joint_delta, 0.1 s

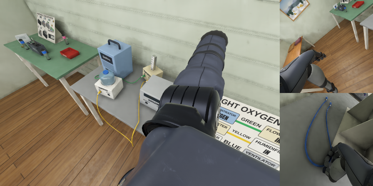R joints -24 94 -64 89 -90 25 4, 32 -640 -1, 23 -12 -97, -97 0 -23, 0, tips 17 40 106, 19 51 108, 7 45 63, -10 43 56, -22 42 51. L joints 71 52 -36 134 69 -113 62, 430 218 448, 0 0 -100, -100 0 0, 96, tips 15 12 123, 21 -106 124, 4 -106 125, -13 -107 122, -28 -104 102. Torso joints 814. Base. Head -58 50. Camera 91 -65 721, 34 -55 -77, -85 -53 0

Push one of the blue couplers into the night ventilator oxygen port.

R500499500500498499502500t502507496i502493496m500500500r499499500l501499501 L500499500500500499500500 B500500500 E501500
